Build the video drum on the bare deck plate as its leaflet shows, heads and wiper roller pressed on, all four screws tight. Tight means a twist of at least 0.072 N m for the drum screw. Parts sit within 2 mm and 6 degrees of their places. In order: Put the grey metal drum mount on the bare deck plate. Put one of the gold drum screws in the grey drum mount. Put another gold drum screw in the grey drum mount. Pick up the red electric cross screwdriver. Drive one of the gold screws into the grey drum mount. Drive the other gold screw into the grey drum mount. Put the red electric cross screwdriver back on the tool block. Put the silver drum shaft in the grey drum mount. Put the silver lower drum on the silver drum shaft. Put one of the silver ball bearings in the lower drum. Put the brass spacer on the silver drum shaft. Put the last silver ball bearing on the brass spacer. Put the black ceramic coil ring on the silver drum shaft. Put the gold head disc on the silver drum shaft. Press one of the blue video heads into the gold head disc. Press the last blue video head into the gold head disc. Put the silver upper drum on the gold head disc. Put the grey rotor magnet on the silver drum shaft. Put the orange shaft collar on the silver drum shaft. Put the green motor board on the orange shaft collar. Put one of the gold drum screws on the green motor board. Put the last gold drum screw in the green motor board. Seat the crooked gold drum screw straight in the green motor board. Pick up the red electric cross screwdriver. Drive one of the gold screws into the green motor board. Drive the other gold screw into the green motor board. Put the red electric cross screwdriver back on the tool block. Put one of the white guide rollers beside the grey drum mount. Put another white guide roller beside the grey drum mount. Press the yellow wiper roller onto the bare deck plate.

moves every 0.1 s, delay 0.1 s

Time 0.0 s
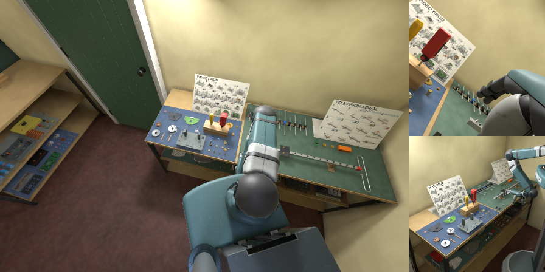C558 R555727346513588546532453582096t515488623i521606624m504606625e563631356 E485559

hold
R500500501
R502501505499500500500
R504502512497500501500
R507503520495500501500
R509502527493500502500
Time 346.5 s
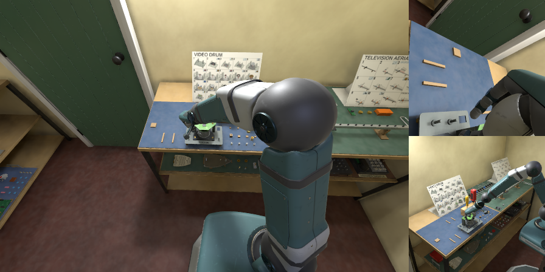C552 R486647380514598515433498574010t515529624i515565626m507543574e531538293 E510553

Rt500496501i499505501
Rt500485502i499518502
Rt500471501i499531500
Rt500467499i500533497
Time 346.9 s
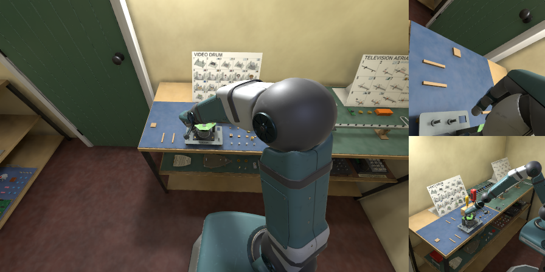C552 R486647380514598515433498574034t515514626i514584628m507543574e531538293 E510553

Rt500473497i501522496
hold
hold
hold
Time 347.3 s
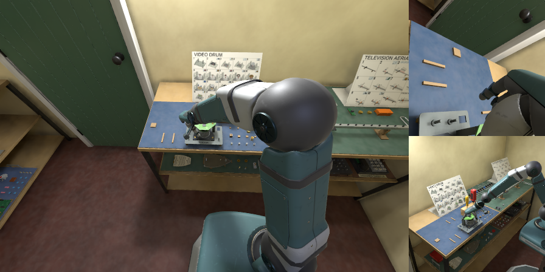C552 R486647380514598515433498574071t515488623i515605624m507543574e531538293 E510553

R504500502501499499500t500508501i500496501
R508500504501499498500t500516501i500489502
R510500506502499498500t500516498i500487501
R512500507503499498500t500512493i500487496
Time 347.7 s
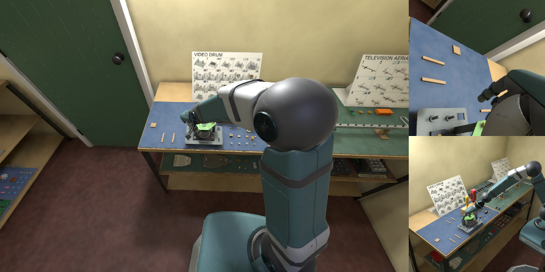C552 R489647381516597517432498573052t515502624i515594626m507543574e532538293 E510553

R513500508503498497500t501512485i500489490
R514500508502498497500t501510486i501488483
R513501508502499497500t501511489i501490486
R514501508503499497500t501515495i501491492
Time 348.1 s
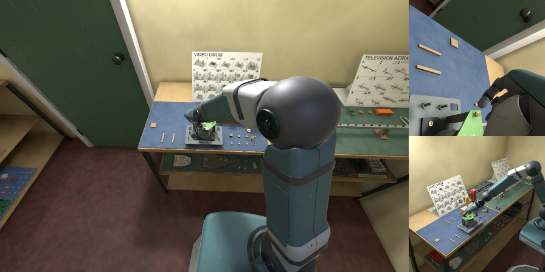C552 R494647385520596521430499572029t516517608i516577609m507543574e533538294 E510553

R514500508503498497500t501515498i501490498
R513500507502498497500t501509499i501488500
R513501508502499497500i501490501
R514501508503499497500t500501500i500495500
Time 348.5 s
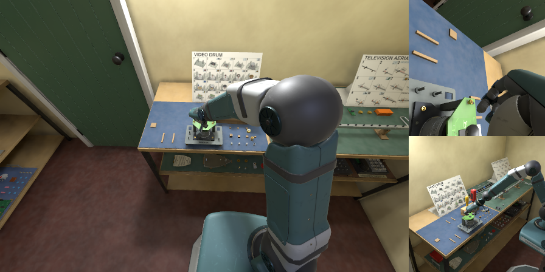C552 R500647388524594525429499570009t518530606i518564608m507543574e535538296 E510553

R514501508503499497500t499497500i500498499
R513501508503499497500t500503498i502491496m500500498
R513502508503499497500t500501500i500499500m499500500
R513502507503499497500t501505498i501495498m500500499
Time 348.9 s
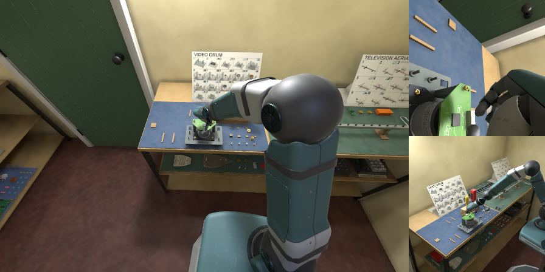C552 R505648391527592529427499569004t517532605i519558606m506543573e536539297 E510553

R514501507503499497500t500500501i499504502m500500501
R514502508503500497500
R513502508503500498500
R513503508502500497500
